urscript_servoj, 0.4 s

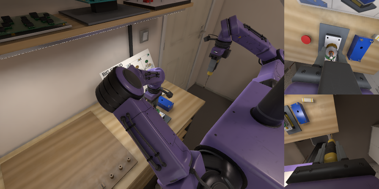R joints 126 86 90 131 2 -153 -66, 319 -319 1140, 0 0 -100, 2 -100 0, 30. L joints 124 9 54 99 -36 -70 95, 450 -3 953, 0 0 -100, 11 -99 0, 38. Torso joints 751. Base. Camera 108 388 1523, 54 -49 -68, -67 -75 1
servoj([2.2051, 1.5011, 1.5687, 2.2806, 0.0331, -2.6769, -1.1467]) # right
rq_move(175) # right
servoj([2.1684, 0.1551, 0.9345, 1.7194, -0.6324, -1.2302, 1.6521]) # left
rq_move(151) # left
set_torso([0.751])
set_base([0.000, 0.000, 0.0000])

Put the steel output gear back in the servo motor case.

servoj([2.2056, 1.5002, 1.5689, 2.2801, 0.0343, -2.6776, -1.1455]) # right
rq_move(200) # right
servoj([2.1557, 0.1467, 0.9227, 1.7174, -0.6492, -1.2079, 1.6484]) # left
rq_move(178) # left
set_base([0.000, 0.000, -0.0005])
